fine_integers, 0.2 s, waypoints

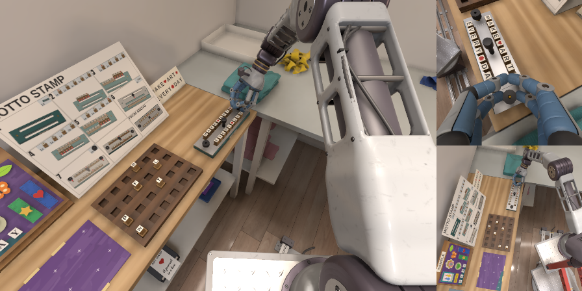R 898 146 36, -34 46 -82, 81 59 0, 0, tips 18 -7 143, 18 4 142, -18 18 146, -18 -17 146. Base. Head 2 52. Camera 278 193 578, 61 2 -79, 4 -100 0
89849,14580,3574,-11649,-22981,-3693,0,1842,-717,14319,1842,407,14182,-1842,1756,14624,-1842,-1670,14577,0,0,0,404,9095

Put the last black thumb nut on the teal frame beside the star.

89715,14514,3448,-11654,-22969,-3685,0,1842,-212,14117,1842,-366,13813,-1842,-376,13733,-1842,388,13770,-4,-5,4,424,9095
